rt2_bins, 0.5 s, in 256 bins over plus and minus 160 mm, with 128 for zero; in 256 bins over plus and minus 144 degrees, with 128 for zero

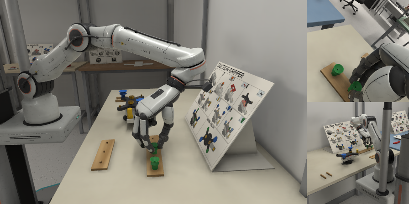R 577 -357 902, -3 -1 -100, -94 -35 4, 12, tips 22 48 176, 34 81 178, 9 83 178, -14 59 81, -31 59 73. Base. Camera 559 -977 1253, 3 95 -31, 100 -4 -2

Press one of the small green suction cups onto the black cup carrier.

0 119 213 173 128 128 132 255 128 128 128 128 128 128 128 128 128 128 129 128 128 128 128 128 128 128
